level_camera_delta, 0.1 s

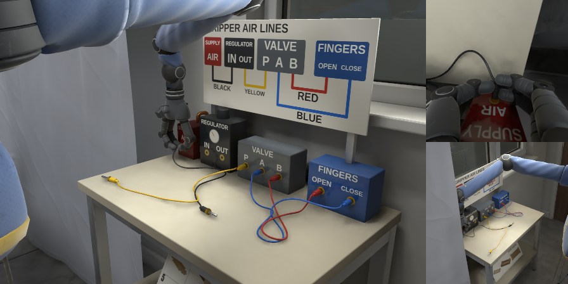R -121 410 1255, 2 100 3, -74 -1 68, 3, tips 0 -16 158, 15 6 160, -15 13 160. Camera 447, 0 29 96, 100 1 0

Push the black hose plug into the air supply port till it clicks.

R503500503500500500497t500509496i500493496m500492496
